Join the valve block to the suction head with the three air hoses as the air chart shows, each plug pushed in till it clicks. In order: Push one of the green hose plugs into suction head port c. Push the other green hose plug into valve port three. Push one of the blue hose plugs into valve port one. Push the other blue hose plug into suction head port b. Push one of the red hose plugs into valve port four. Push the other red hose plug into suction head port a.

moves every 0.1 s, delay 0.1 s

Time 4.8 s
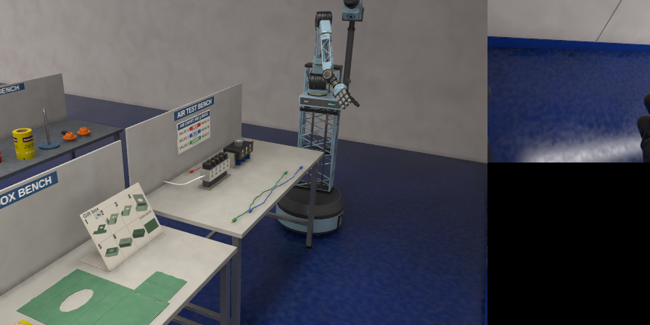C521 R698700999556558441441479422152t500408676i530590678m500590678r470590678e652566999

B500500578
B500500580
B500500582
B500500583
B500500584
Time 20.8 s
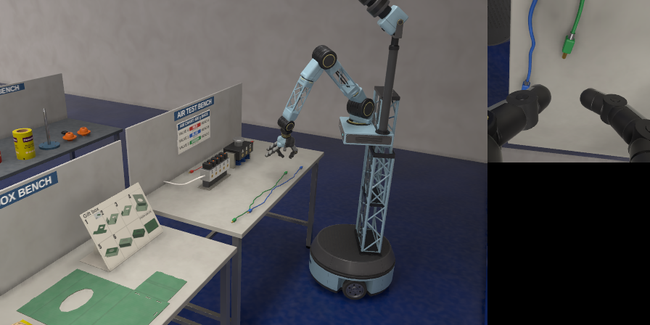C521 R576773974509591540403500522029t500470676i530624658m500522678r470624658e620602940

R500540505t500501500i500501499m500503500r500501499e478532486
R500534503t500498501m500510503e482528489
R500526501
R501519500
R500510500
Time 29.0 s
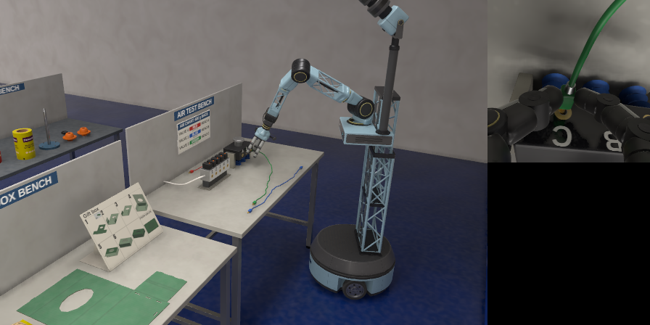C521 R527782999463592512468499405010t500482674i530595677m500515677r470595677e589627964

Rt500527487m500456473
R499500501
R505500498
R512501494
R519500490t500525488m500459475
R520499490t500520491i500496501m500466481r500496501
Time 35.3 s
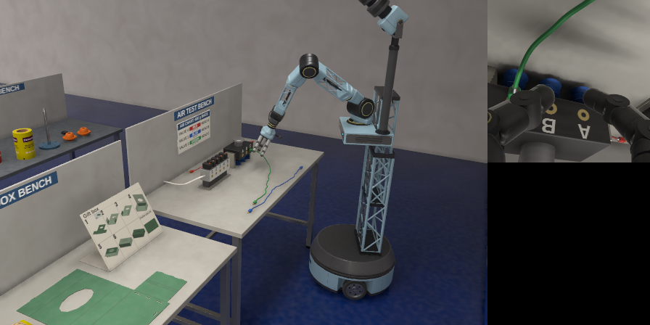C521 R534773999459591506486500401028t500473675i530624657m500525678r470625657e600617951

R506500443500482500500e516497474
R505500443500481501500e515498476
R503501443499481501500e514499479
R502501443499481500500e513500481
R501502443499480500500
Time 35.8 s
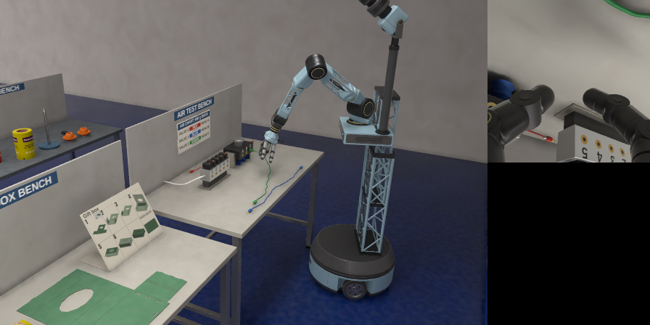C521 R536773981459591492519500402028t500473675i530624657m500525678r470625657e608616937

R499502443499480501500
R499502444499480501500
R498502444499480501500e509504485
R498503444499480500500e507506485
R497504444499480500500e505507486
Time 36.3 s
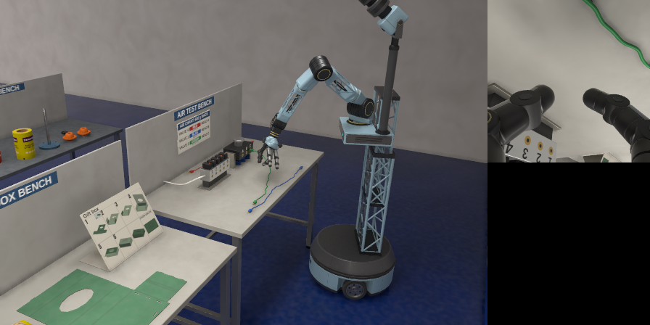C521 R535775950463590477553500415028t500473675i530624657m500525678r470625657e614616928

R496504444499480501500
R496504445499480501500
R495504444499480500500
R494505443499480500500e501514486
R494507443499481500500e500517484
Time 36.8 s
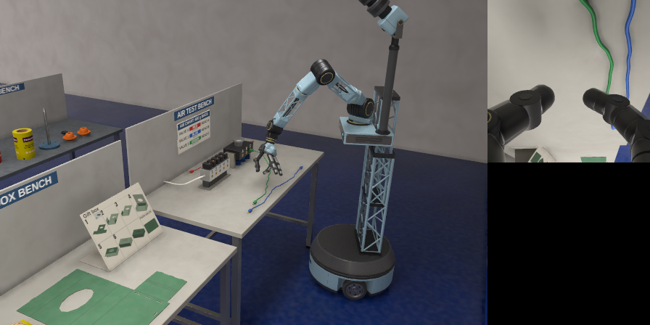C521 R533777920474590465580500440028t500473675i530624657m500525678r470625657e616621921

R494507443499482501500e499519485
R493507444499482501500e498519486
R493510444499483500500e496524485
R492511444499484500500e495527485
R492514448498485500500e494529486
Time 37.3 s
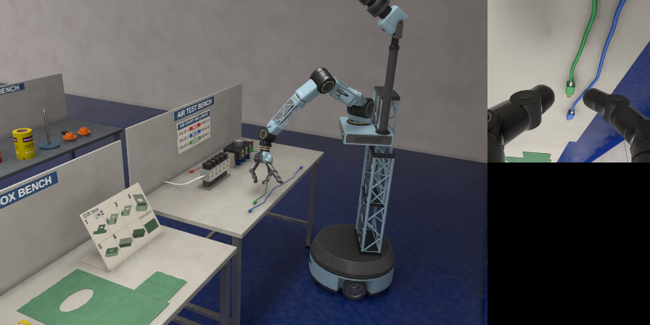C521 R529782890487590458595500469028t500473675i530624657m500525678r470625657e615631913

R492516453498487501500e493530488
R494518464499491501500
R497518478
R499513490
hold
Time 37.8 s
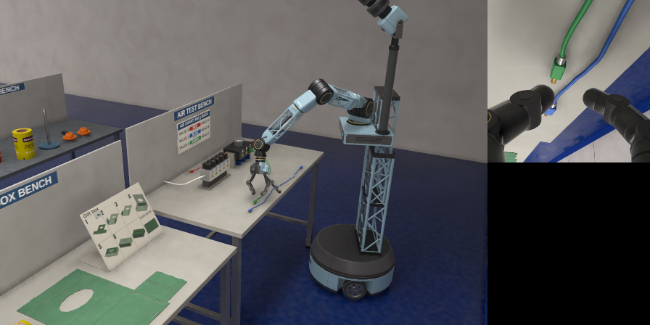C521 R526791871494589455599499486028t500473675i530624657m500525678r470625657e613646906

hold
hold
R499501500
R495507500
R492514500
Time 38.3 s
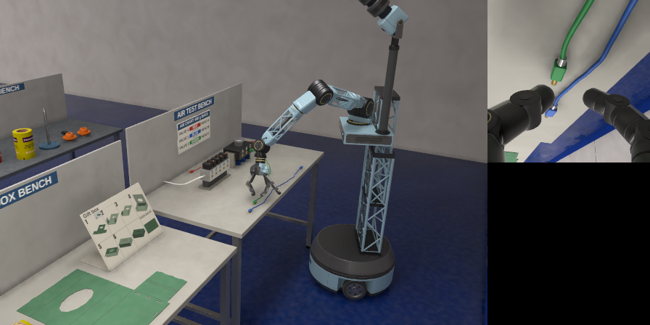C521 R526792871493589455599500485028t500473675i530624657m500525678r470625657e612647906

R493519501
R496521501
R499517500
R500512500
R500506500
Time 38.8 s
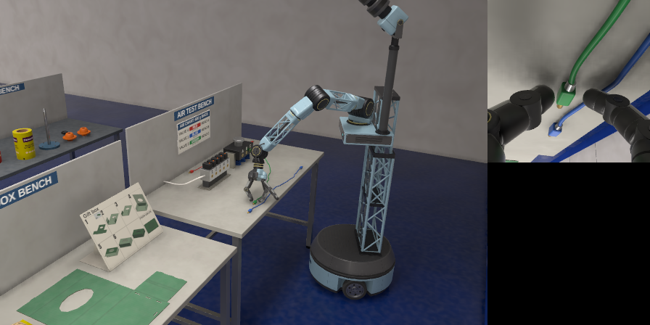C521 R523801871494589455599500485028t500473675i530624657m500525678r470625657e608655906

hold
Rt500499501
hold
Rt500503499m500494498
Rt500513496i500495504m500478492r500497503
R501502501500501499500t500524490i500493506m500464483r500493506
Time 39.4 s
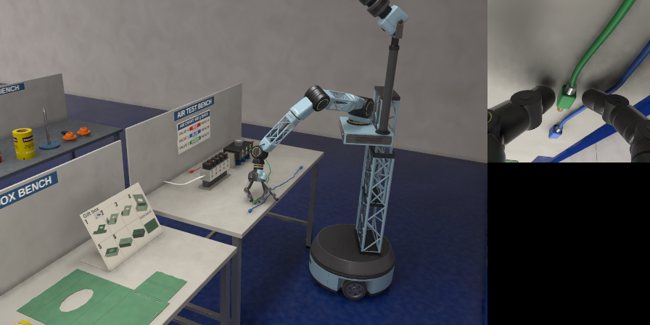C521 R523801871493589455599500485027t500474675i530624657m500524677r470625657e608656906

R501501500t500529487i500492506m500461478r500492507
Ri500492506m500466481r500492506
Rt500527488i500492506m500465481r500492506
Ri500492505m500465480r500492506
Ri500492505m500464480r500492505
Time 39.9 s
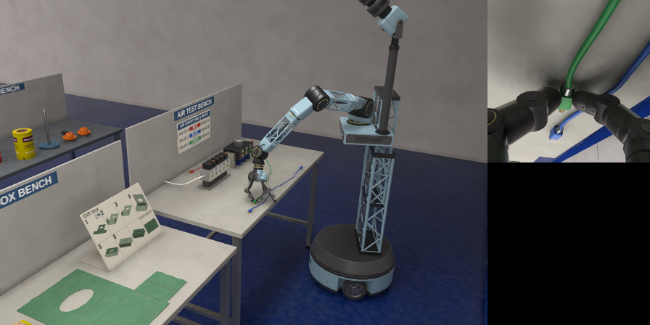C521 R523802871493589455599500484009t500481673i530613666m500513674r470613667e608656906

Ri500492505m500464479r500494504
Ri500492505
R500499501i500492505r500496502
R499495501
R499489500i500492505
R499480500i500492505r500496502
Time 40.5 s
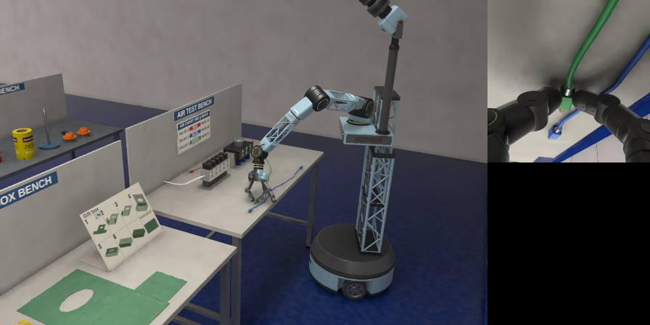C521 R524801871494589455599499484009t500481674i530609669m500514674r470604672e608655906

R501475500t500521490i500491504m500470484r500495503
R501474501500499501500t500516494i500491504m500477490r500492504
R500478500t500511496i500493503m500484494
R499486500t500510497i500495502m500486495r500498501
R500495500i500498501r500499500
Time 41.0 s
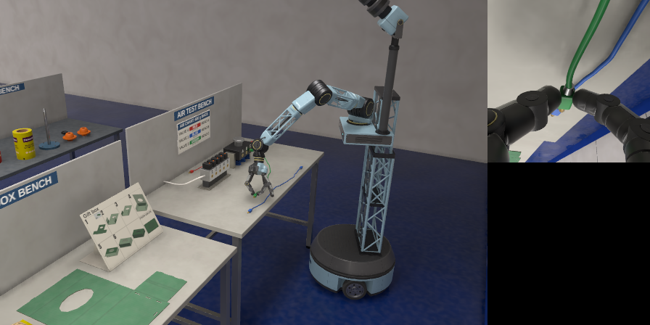C521 R523790871493589455599500485011t500480674i530594676m500514675r470596677e611647907

Rt500512496i500500499m500484494
hold
R500499501500501499500
R497493507500506499500i500502500m500483493
R494487514500512500500
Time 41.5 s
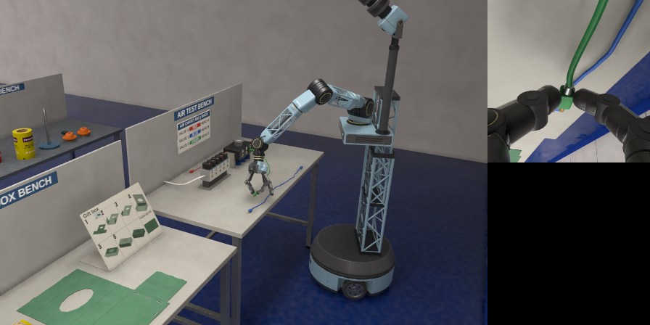C521 R523788871493589455599500484011t500480675i530593676m500514676r470594677e612646907

R492484520500516500500t500514495i500501500m500480492
R491486522500518500500t500517493m500476489
R490490523500519500500t500520491m500472486
R491491523500519500500t500523489m500468482
R492493523500519500500t500526487m500464479
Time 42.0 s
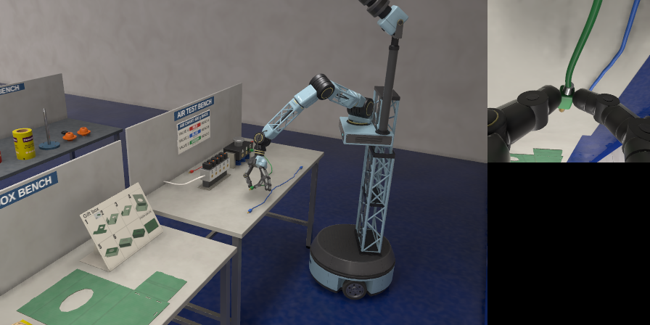C521 R519782881481589458591499457010t500480675i530594676m500514676r470594677e614638909

R491494522501519500500t500528486m500461476
R491495521501518500500
R491495520501518500500
R491496520500519500500
R491497520500519500500e507500494
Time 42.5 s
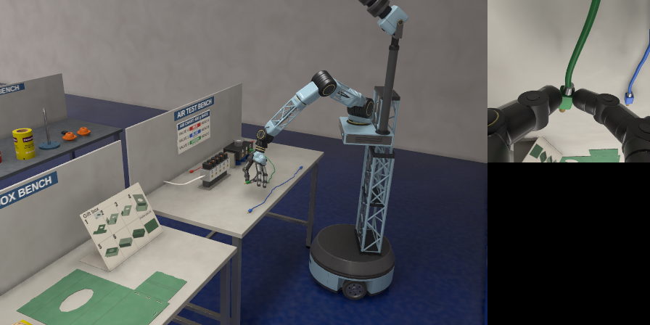C521 R514779891470589466573499432009t500481675i530594676m500514676r470594677e617634909

R491498520501519500500e507501493
R491498519501519500500e506501494
R490498519500519500500e504502495
R490499520500519500500
R489499519501519500500
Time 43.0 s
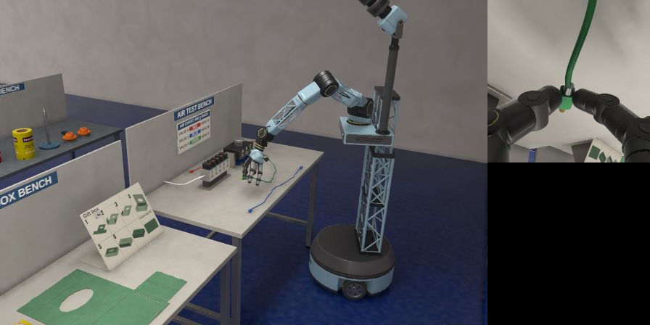C521 R509778903459589480542499409009t500481675i530594676m500514676r470595677e619635907

R489499519501519500500
R489500519500519500500
R487501520500519500500
R486502520501519500500
R485502520501519500500
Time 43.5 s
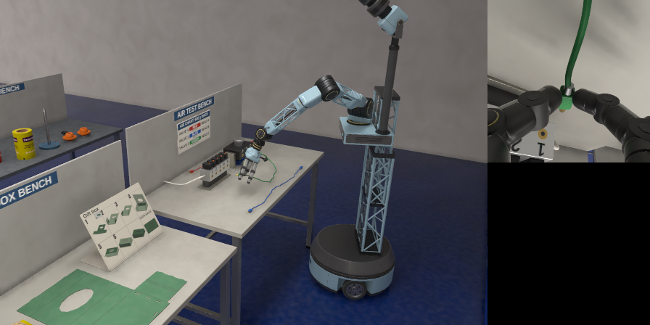C521 R503778914455589495509499400009t500481675i530594676m500514676r470595677e621641901

R484503520501519500500
R482504520500518500500
R480506520500517500500
R478507520500515501500
R480507517501509501500
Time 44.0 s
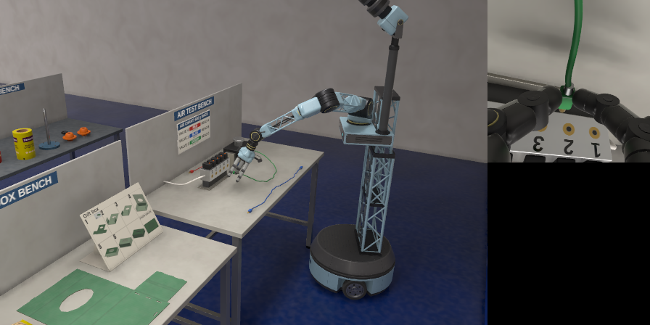C521 R494780925457590510476500403009t500481675i530594676m500514676r470595677e620658895

R483506512
R490504507t500526487m500463478r500499500
Rt500521491i500497501m500470484r500496501
Rt500515494i500494503m500477489r500494502
Rt500511496i500496502m500483493r500497501
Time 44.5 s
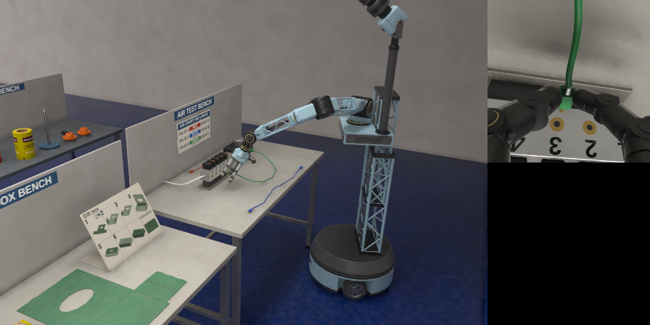C521 R486782930458589515468500405009t500481675i530594676m500514676r470593677e616666896

Ri500499500r500501500
R499500501i500503499r500503499
R492499505
R483499510
R479500512499501500500i500501499r500502499
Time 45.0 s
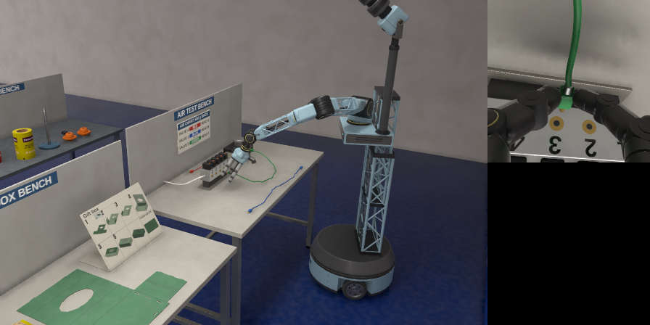C521 R485782931457589515468500405011t500480675i530593677m500514676r470592677e615667897

R481500510
R486499507
R491499504
R493500504
R494500503
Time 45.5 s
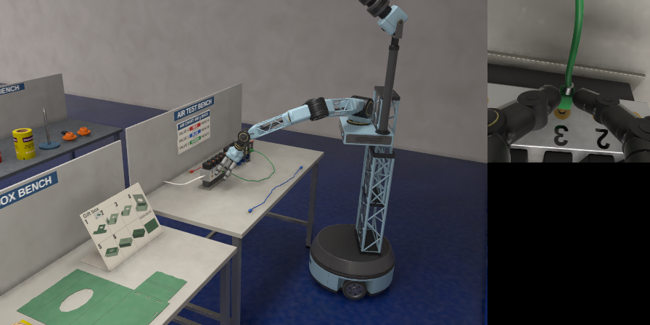C521 R477782935458589514467500406011t500480675i530593676m500514676r470594676e608670902

hold
R498500502t500515494i500501500m500478490r500501500
Rt500519492m500474487
Rt500521490m500469483
Rt500526488m500464479
R495500503t500528486m500460475
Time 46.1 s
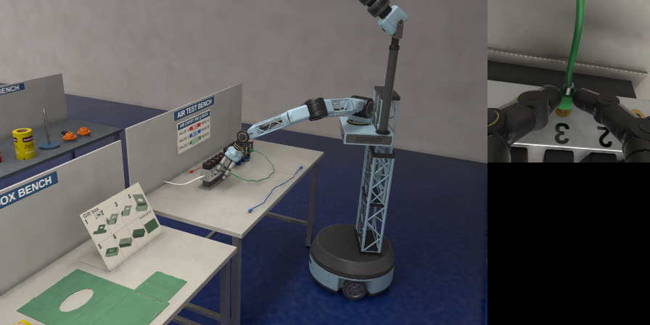C521 R476782936458589514467499405010t500481675i530595676m500514676r470595676e607671902

R492501505
R490501506
R491501505
R490501506
R489502506m500461477
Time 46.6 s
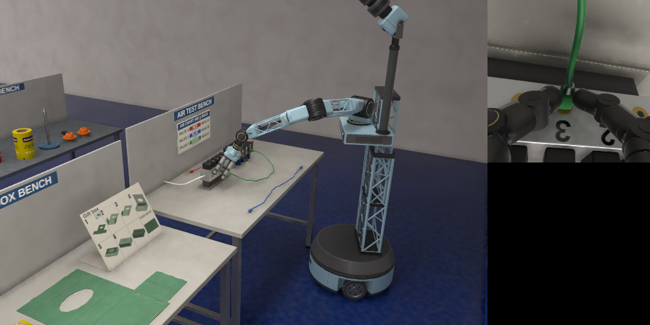C521 R474782937458590514467499405009t500482674i530595676m500514675r470595676e606672904

hold
hold
hold
hold
R498500502
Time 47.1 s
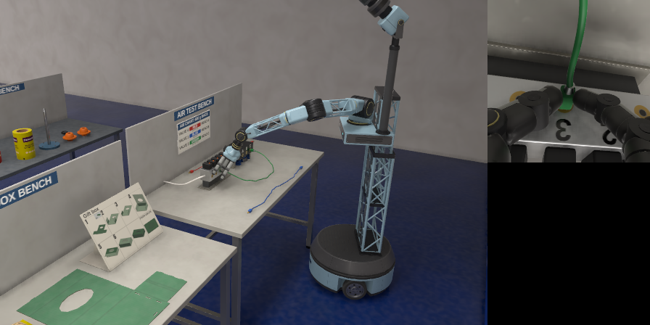C521 R473783937458590514467499406009t500482674i530595676m500514676r470595676e605673905

R503499500
R503499500
hold
hold
R501499500501499500500t500514494m500478490
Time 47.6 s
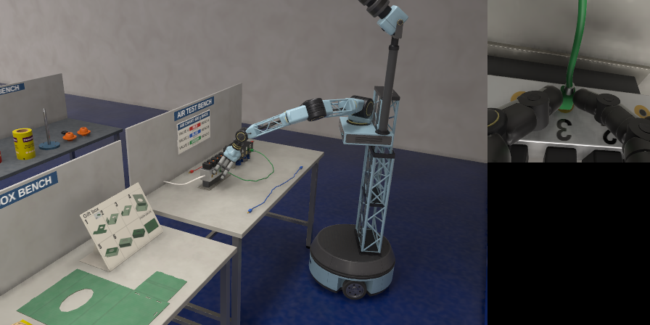C521 R473782937457589514467499406009t500482674i530595676m500514676r470595676e606672904

R500499500t500501500m500499500
R500499500500499500500t500499500m500501500
R500499501
Rt500500499
R500500501t500500499m500500499
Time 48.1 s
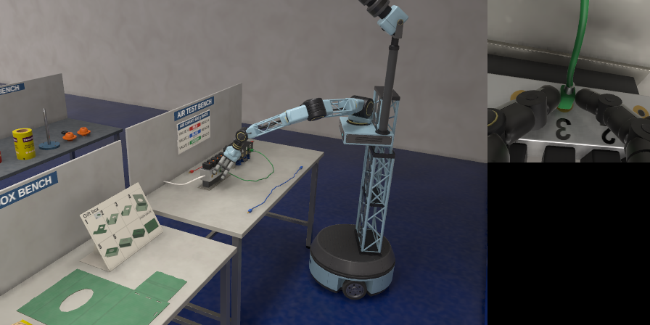C521 R473782937457589514469500405014t500479675i530595676m500517676r470595676e606671904

Rt500497499m500503499
Rt500496500
R500499500t500497500
R503496499500501500500t500498501i500511494m500503501r500511494
R505493498t500498501i500519489m500504502r500517491
R508488496500501500500t500498501i500520488m500504502r500520488
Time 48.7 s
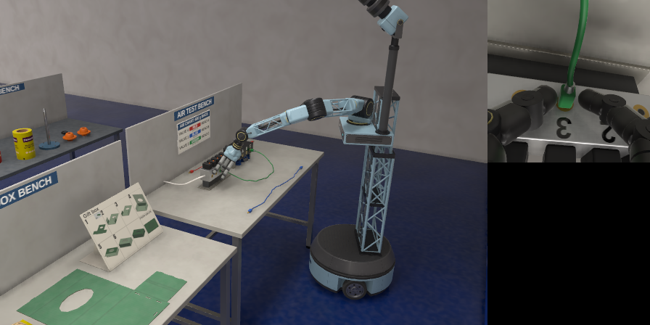C521 R474781937457589514468500405021t500476675i530600674m500520676r470600674e606671904

R511485495500500500500t500498501i500518488r500516489
R517485488500496500500i500512491m500502501r500512490
R522487481500492500500i500508494r500509493
R526490472500487500500i500504496r500506495e520467493
R528493466501483500500i500502498e518464497
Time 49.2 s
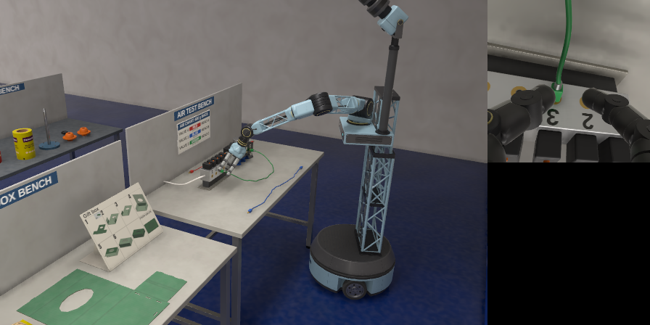C521 R482774930456589510475499403027t500474676i530623658m500524678r470623658e613662900

R527496464501481500500
R525498465500481500500i500503497r500502498
R522499466500481500500i500503497
R520500466500481500500i500503497r500504496
R519501466499481500500
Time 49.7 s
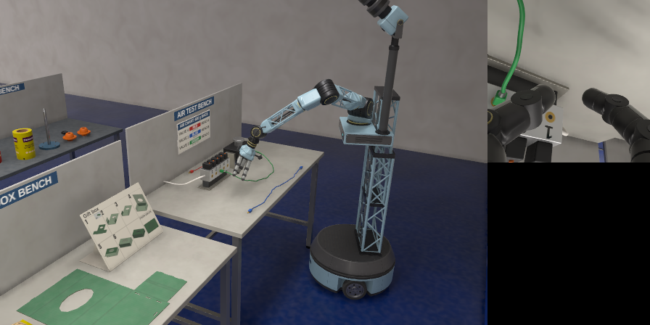C521 R495773911454589496510501400027t500474676i530620661m500524678r470622659e620645900

R518501467499481499500i500503497
R516501468500481499500i500503497
R515501466500480500500i500503497r500504496
R515503466499480500500i500503497
R514502467499481500500r500503497
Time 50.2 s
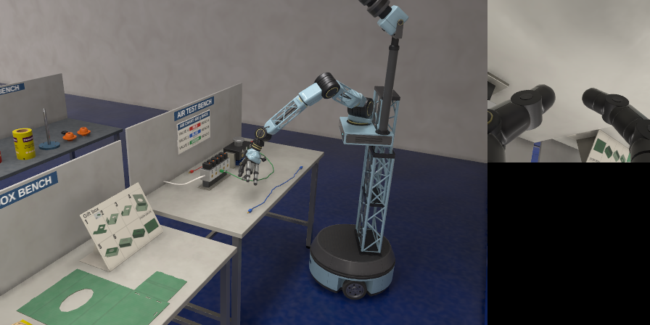C521 R504774892458589480544501410027t500474676i530616664m500524678r470622659e620636905

R514503467499481500500i500505496
R514504465499480500500i500506495
R513505465499480500500
R512506465499481500500i500505496
R512507464500481500500i500505496r500503497
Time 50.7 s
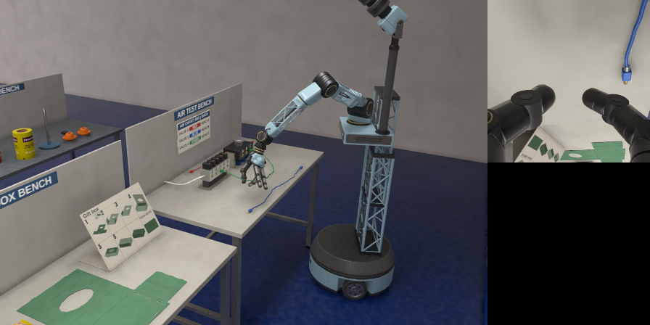C521 R511776874468588466573500431027t500474676i530619662m500524678r470621660e619636907

R512508462500481500500i500505496
R512510461499481499500i500503497
R512514461499481499500r500503497
R509518462499482500500
R508521466499484500500
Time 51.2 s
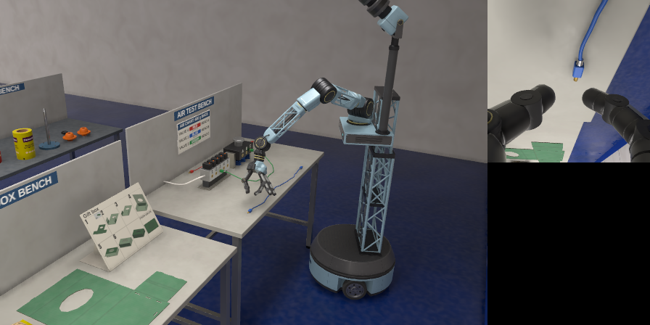C521 R517782853482589457592500460027t500474676i530624658m500524678r470620661e616644904

R506521477499489500500r500503497
R503518488499495500500
R501511496r500503497
Rr500503497
Rr500503497
